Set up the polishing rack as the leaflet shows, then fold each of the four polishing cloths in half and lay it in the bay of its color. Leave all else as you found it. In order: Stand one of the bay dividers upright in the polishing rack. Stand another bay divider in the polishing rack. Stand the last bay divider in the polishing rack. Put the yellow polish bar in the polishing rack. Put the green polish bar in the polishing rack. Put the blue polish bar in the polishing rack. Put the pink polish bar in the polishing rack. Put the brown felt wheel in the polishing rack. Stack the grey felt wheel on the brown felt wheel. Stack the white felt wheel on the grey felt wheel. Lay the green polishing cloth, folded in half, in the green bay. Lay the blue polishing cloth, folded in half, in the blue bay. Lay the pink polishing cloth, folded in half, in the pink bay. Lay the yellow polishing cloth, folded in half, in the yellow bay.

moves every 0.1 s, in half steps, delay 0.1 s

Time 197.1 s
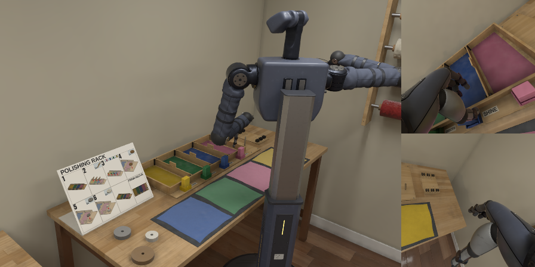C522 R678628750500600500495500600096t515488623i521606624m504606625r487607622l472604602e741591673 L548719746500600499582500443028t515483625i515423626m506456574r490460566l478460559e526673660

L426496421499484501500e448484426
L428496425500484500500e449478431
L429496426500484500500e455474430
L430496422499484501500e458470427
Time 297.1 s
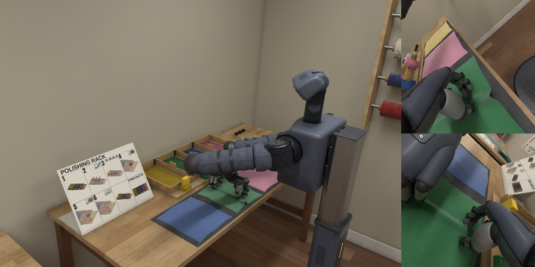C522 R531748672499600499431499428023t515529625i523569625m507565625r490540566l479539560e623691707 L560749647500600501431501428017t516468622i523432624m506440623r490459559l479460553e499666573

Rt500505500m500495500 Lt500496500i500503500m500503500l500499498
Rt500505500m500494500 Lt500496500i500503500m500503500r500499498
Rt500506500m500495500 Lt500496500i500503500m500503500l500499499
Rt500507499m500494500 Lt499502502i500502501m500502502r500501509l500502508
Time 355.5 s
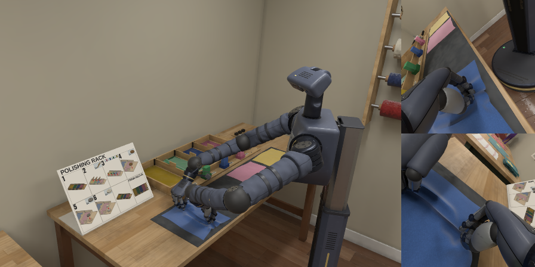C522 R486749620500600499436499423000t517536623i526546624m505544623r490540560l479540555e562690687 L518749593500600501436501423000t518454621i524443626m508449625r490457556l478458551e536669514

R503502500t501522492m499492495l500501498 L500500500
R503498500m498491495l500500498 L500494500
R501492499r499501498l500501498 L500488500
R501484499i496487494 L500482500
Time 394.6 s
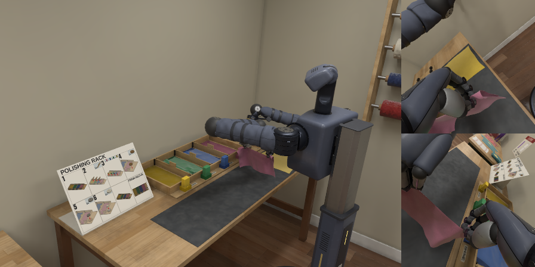C522 R572711728499600500432499427000t516548619i523556625m505536619r490543556l478542551e663679737 L602711698501600501432501427000t518464623i523449624m507454625r490457556l478458551e521648634

R477466498 L477464498
R476468497 L474468499
R471468496500502500500 L472474499499502501500
R469472496 L469476499e490478481
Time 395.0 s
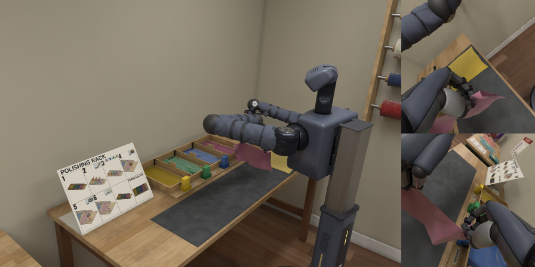C522 R567704727499600500432499427000t516548619i523556625m505536619r490543556l478542551e657675738 L596703698501600501431501427000t518464623i523449624m507454625r490457556l478458551e519643630

R469476496500502500500 L467478498
R467480498 L466480496500502500500
R466484499501502499500 L466484496
R462484501 L463486496
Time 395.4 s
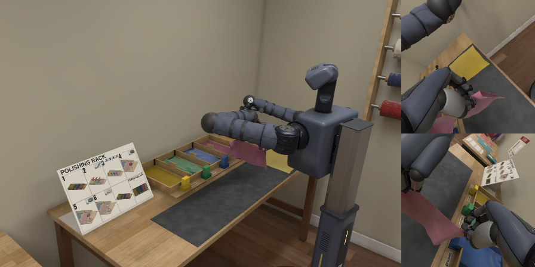C522 R559698727499600500431499428000t516548619i523555625m505536619r490543556l478542551e650671736 L589699697500600501430501428000t518464623i523449624m507454625r490457556l478458551e516640625

R460488499500502500500 L463488496
R463490499 L463490496499502501500
R464492498 L462494498
R464496498500502500500 L462498501500502500500
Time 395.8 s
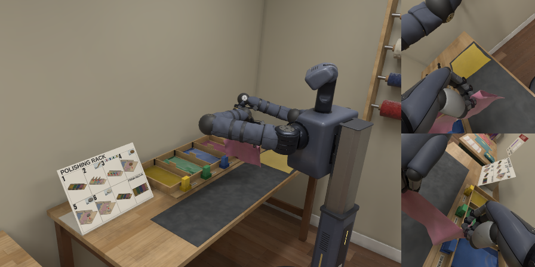C522 R550696726500600500430500429000t516548619i523555625m505536619r490543556l478542551e639666733 L580696696500600500430500429000t518464623i523449624m507454625r490457556l478458551e513640618

R463496496 L462498501
R461500495501502501500 L459498498500502500500
R463502496501502501500 L460500497
R470504497500502500500 L469502496499502501500
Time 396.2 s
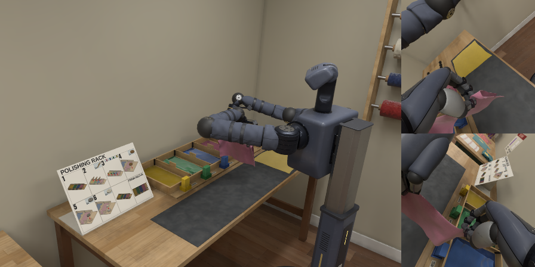C522 R542696726500600500429500430000t516548619i523555625m505536619r490543556l478542551e633664730 L572696696500600501429501430000t518464623i523449624m507454625r490457556l478458551e512641614

R480504498 L479504497
R490502499 L490502499
hold
hold
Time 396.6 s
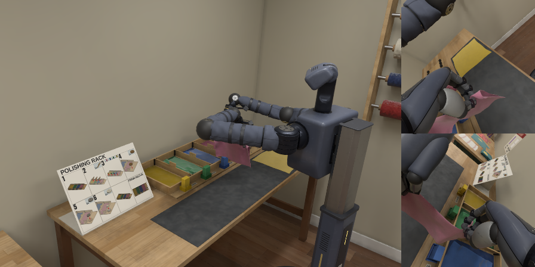C522 R539696725500600499429500430000t516548619i523555625m505536619r490543556l478542551e628662727 L568697696500600500428500430000t518464623i523449624m507454625r490457556l478458551e511642611

hold
hold
hold
hold
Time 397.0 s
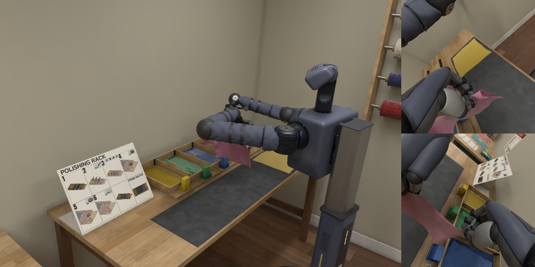C522 R539696725500600500429500430000t516548619i523555625m505536619r490543556l478542551e628663727 L568697696500600500428500430000t518464623i523449624m507454625r490457556l478458551e511642611

hold
hold
hold
hold
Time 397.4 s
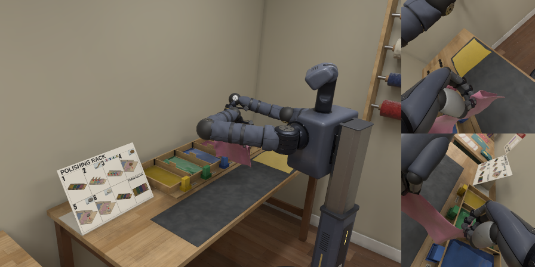C522 R539696725500600500429500430000t516548619i523555625m505536619r490543556l478542551e628663727 L568697696499600500428500430000t518464623i523449624m507454625r490457556l478458551e511642611

hold
hold
hold
B501500498
B504500491
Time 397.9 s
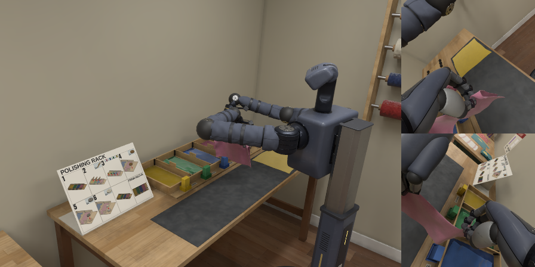C522 R539696726500600500428500430000t516548619i523555625m505536619r490543556l478542551e629663727 L568696696499600500428500430000t518464623i523449624m507454625r490457556l478458551e511642611

B509500478
R502502504 B515500466
R503502508 L502502507 B520499455
B524499445
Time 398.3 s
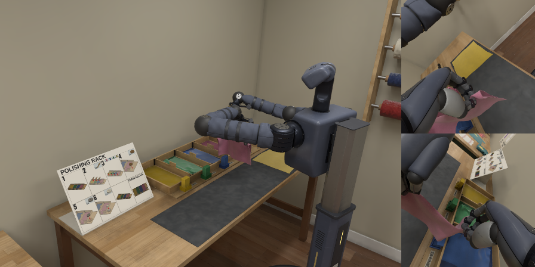C522 R545696737500600500423500436000t516548619i523555625m505536619r490543556l478542551e633663731 L571696705500600500423500436000t518464623i523449624m507454625r490457556l478458551e509642622

B527499438
R501500501500502500500 B530498433
L503500500 B531498427
B532498427
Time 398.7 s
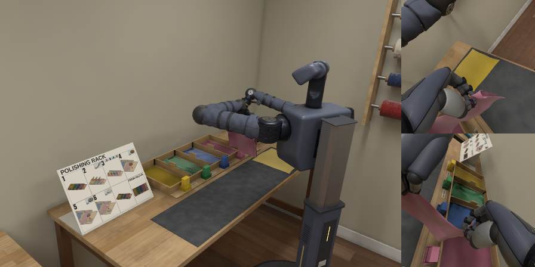C522 R565696766500600500411500454000t516548619i523555625m505536619r490543556l478542551e649663741 L584696729500600500412500453000t518464623i523449624m507454625r490457556l478458551e507642658

B532498428
B530498430
B528498434
B525498442
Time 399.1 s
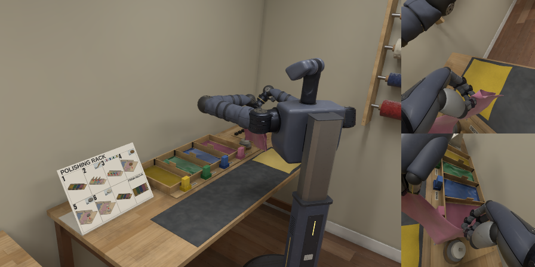C522 R593697792500600500403500474000t516548619i523555625m505536619r490543556l478542551e670663749 L604697751500600500404500474000t518464623i523449624m507454625r490457556l478458551e512642700

L500498497 B521499452
B517499463
B512499473
R496498496 L496498496 B506499485
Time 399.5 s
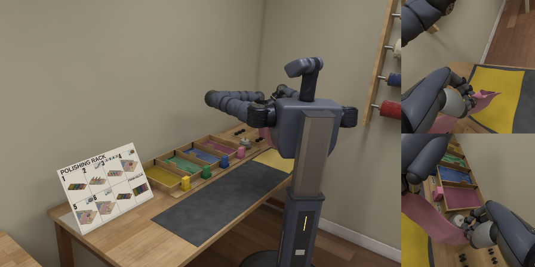C522 R613696805500600500401500488000t516548619i523555625m505536619r490543556l478542551e685663751 L618697763499600500401499487000t518464623i523449624m507454625r490457556l478458551e522642727

R496498496501498499500 L496498496 B502499499
B503500511
B507500523
R496500502 B510500534
